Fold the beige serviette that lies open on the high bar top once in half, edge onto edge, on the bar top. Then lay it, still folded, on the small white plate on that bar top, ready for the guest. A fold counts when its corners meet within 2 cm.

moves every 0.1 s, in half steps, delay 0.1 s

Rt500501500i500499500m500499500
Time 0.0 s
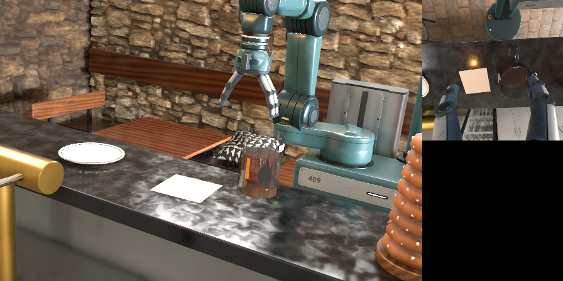C517 R530562531500600500588500452106t500437622i510562623m490562623e564513577

R494496501500510500500t500509500i500491500m500491500
R482492501502524500500t500512500i500488500m500488500
R469492503502532500500t500511499i500489499m500489499
R455498503504534503500t500508499i500490499m500490499
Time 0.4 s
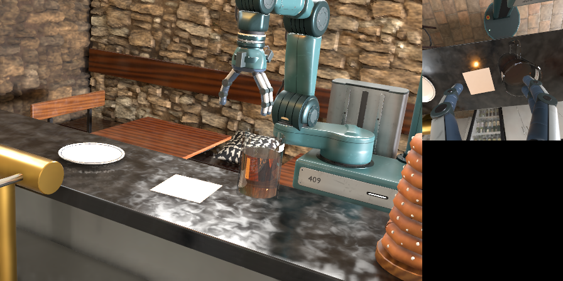C517 R527561531500600501581500442092t500446623i510552624m490552624e563513575

R451510504504536503500t500507500i500489500m500489500
R453522505502536502500t500506500i500488500m500488500
R459532506502534502500t500506500i500488500m500488500
R465538505502534502500t500507500i500488500m500488500
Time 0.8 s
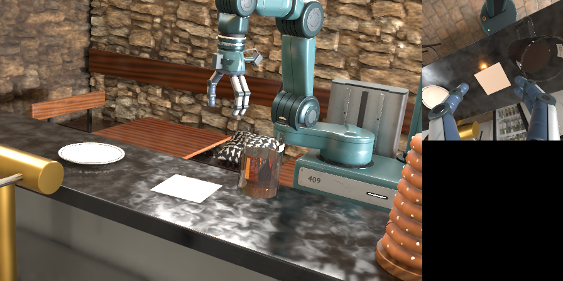C517 R516564532500600503563502422071t500454622i510540623m490540623e558514571

R471542504502534500500t500507500i500488500m500488500
R475546502504534501500t500508500i500488500m500488500
R478548501504534503500t500509500i500489500m500489500
R480548501502534502500t500509500i500495500m500495500
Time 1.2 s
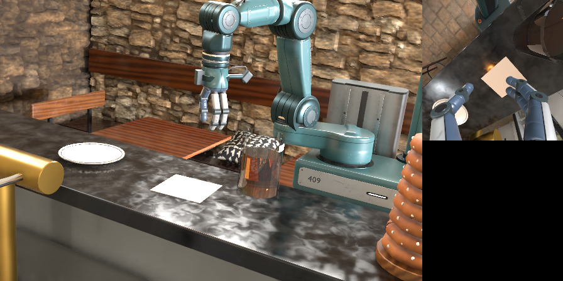C517 R509575533501600506537505407046t500464622i510525623m490525623e553515567

R484550501502536502500t500511500i500496500m500496500
R486550502502536502500t500509500i500499500m500499500
R488550502502534502500t500507499i500493499m500493499
R490550502502534502500t500503500i500499500m500499500
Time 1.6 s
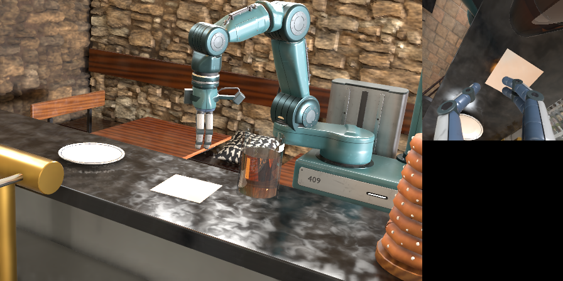C517 R505585534501600507514507401033t500474622i510521623m490521623e550516565

R490552500504534503500t500506499i500496499m500496499
R492552501504534503500t500514496i500492497m500492497
R494548499502534502500t500501500i500502500m500502500
R498542500502534500500i500504501m500504501
